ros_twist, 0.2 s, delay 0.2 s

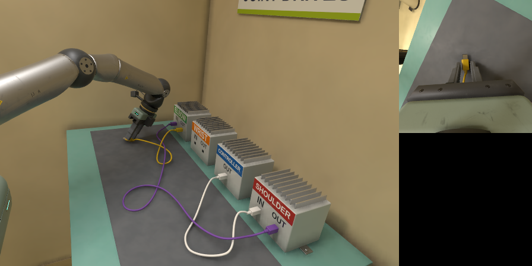R 498 454 24, -49 9 -87, 69 64 -33, 23. Camera 301 -509 484, 42 81 -41, 90 -43 8

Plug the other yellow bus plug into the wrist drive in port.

twist: {linear: {x: 0.002, y: -0.001, z: 0.000}, angular: {x: 0.00, y: 0.00, z: 0.00}}
gripper: {position: 0.022}
